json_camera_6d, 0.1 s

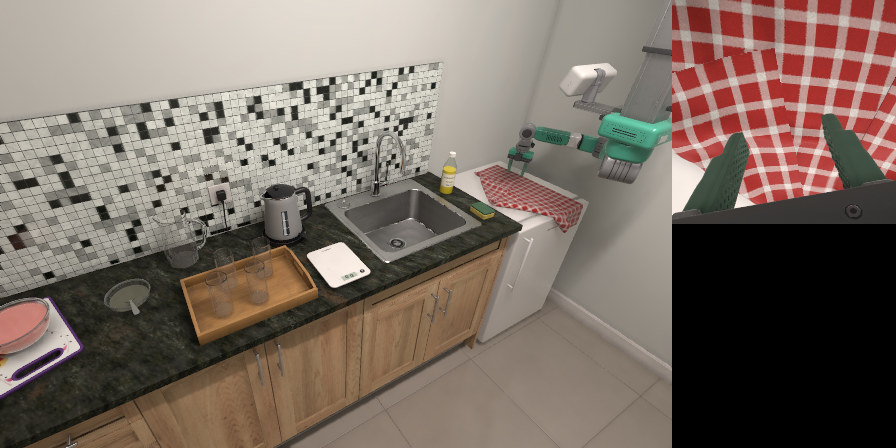R 961 -279 1958, 0 83 56, 76 36 -54, 60. Base. Camera 1837, -1 -82 -57
{"arm": {"position": [0.961, -0.279, 1.958], "rotation": [0.654, -0.421, 0.629, 0.757, 0.363, -0.544], "gripper": 0.060}, "base": [0.000, 0.000, 0.000]}

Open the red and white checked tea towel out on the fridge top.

{"arm": {"position": [0.966, -0.257, 1.995], "rotation": [0.666, -0.421, 0.616, 0.746, 0.374, -0.551], "gripper": 0.043}, "base": [0.000, 0.000, 0.000]}
